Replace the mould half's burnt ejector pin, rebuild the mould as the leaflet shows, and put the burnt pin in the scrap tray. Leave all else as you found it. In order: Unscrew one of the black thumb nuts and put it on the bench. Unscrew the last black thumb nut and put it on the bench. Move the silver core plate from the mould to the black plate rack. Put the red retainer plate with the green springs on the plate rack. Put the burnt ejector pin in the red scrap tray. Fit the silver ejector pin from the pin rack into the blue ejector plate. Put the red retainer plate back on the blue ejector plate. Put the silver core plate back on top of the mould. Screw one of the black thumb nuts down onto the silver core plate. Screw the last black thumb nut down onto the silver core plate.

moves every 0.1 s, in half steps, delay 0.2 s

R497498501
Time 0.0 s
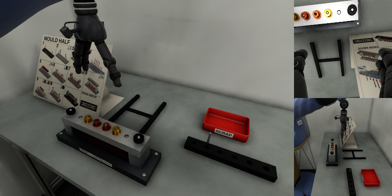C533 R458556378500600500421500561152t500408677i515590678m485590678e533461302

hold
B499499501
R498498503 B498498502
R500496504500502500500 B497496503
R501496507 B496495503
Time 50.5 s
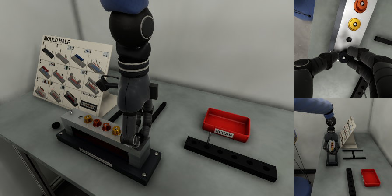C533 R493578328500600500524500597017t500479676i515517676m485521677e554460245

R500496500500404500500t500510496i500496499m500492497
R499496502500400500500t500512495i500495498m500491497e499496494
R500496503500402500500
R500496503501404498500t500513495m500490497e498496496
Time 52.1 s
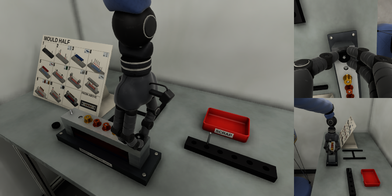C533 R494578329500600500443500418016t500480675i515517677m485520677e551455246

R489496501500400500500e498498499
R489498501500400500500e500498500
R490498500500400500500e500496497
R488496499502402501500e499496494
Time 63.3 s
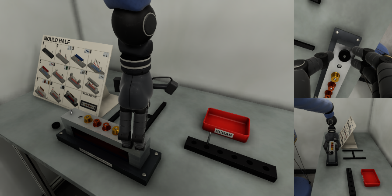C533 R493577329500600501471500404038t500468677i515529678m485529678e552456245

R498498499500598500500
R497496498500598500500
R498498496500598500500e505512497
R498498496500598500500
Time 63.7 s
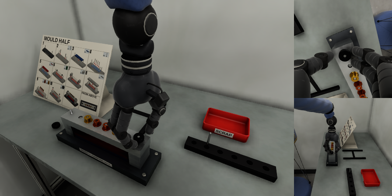C533 R494577330500600501414500448038t500468677i515529678m485529678e553457245

R497496498500598500500e504506495
R497498498500600500500
R497496498500600500500
R495498496500598500500e505512497
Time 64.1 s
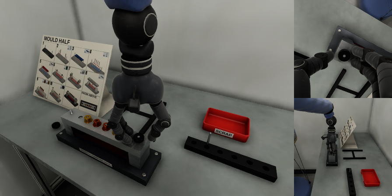C533 R494577329500600501402500518038t500468677i515529678m485529678e554459244

R495498496500594500500
R494498498500594500500e505510497
R496498499500596500500
R496498499500598500500e507510498
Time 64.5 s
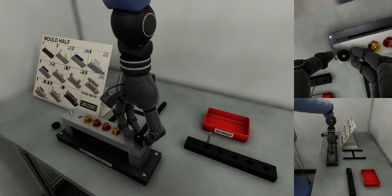C533 R494577329501600500438500578038t500468677i515529678m485529678e554460244

R496496499500598500500
R496496499500594500500t500503500i500498500m500497500e505508497
R496498499502564501500t500511500i500489500m500489500
R496498499502528501500t500512500i500488500m500488500
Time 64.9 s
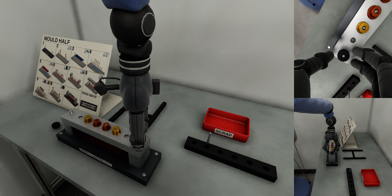C533 R494577328501600500505500600038t500468677i515529678m485529678e555462245

R496498499500508500500t500513500i500488500m500488500
Rt500502499i500500499m500499499
Rt500505497i500498498m500498498
Rt500511494i500494496m500494496
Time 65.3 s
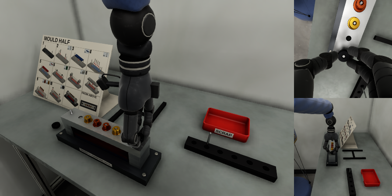C533 R493577328500600500526500597018t500478678i515519679m485519679e555462245

R497498500500496500500t500514494i500491497m500491497
R498496499500468500500m500492497
R500496500500432500500t500514495m500491497e501498493
R500496500500410500500
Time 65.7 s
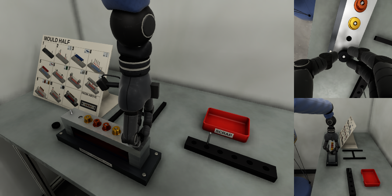C533 R493577328500600500523500597017t500479676i515519677m485519677e555462245

R500496500501406498500i500491497e499496494
R500496500501404498500
R499496502500402500500e498496496
R499496502500402500500
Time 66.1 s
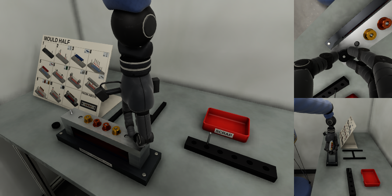C533 R494577328500600500460500592016t500479676i515519677m485518677e555461244

R499496502501402498500e498496496
R499496502501402498500
R498496503498400499500e499496502
R498496503498400499500
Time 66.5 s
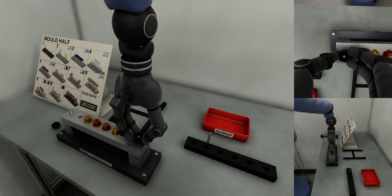C533 R494577329500600501409500542016t500480676i515519677m485519677e554460244

R498496503500402500500e498494499
R496496502500402500500
R496496502501402498500e497494498
R496496502501402498500
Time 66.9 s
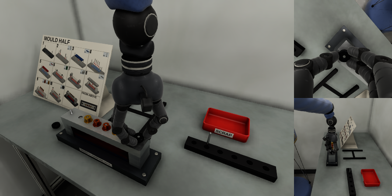C533 R494577329500600500404500471016t500480676i515519677m485519677e553459244

R494496501501400498500e497494498
R494496501500400500500
R494496501500402500500e498494499
R494498501500402500500
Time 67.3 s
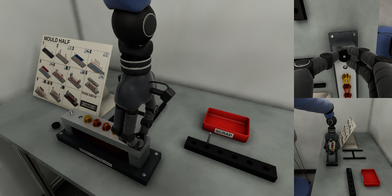C533 R493577329500600500448500414016t500480676i515519677m485519677e552457245

R494498501501400498500e498498499
R494496501500400500500
R496496499500402500500e498496496
R496498499500402500500
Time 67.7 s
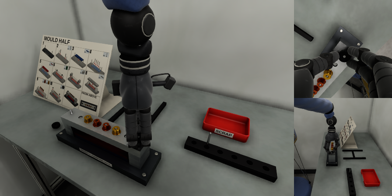C533 R493577329500600500518500402016t500480676i515519677m485519677e551455246

R496498499501402498500e499494494
R497498498500400500500
R497498498500400500500e501498493
R497498498500402500500
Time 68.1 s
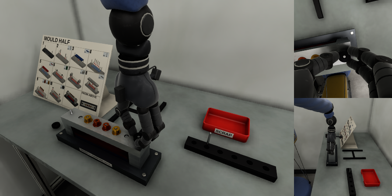C533 R493577329500600500579500439016t500480676i515519677m485519677e550453246

R497498498500402500500e499494492
R498498499500402500500
R500496497500404500500t500510497i500492498m500492498e499494492
R498496499500436500500t500504499i500497499m500497499
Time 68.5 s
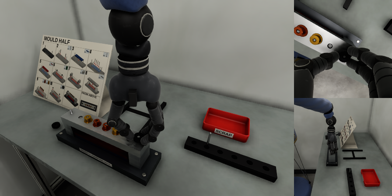C533 R493577329500600500600500507016t500480676i515519677m485519677e550452245

R498494499500472500500t500500499i500501500m500501500
R497494500t500499500i500502500m500503500
Rt500498500i500503500m500504500
Rt500497500i500504500m500504500
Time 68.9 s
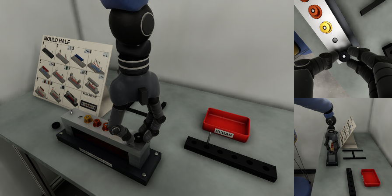C533 R493577328500600500590500544018t500478677i515519677m485519677e549450245

Rt500492499i500508500m500508500
Rt500492500
R498498499500512500500t500495500
R497498500500548500500i500503501
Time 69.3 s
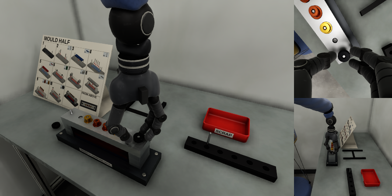C533 R493576329500600500590500544030t500472676i515525677m485526677e549450245

R497496500500582500500e507510498
R497498500500596500500
R496498502501598498500e507510498
R496498502500600500500
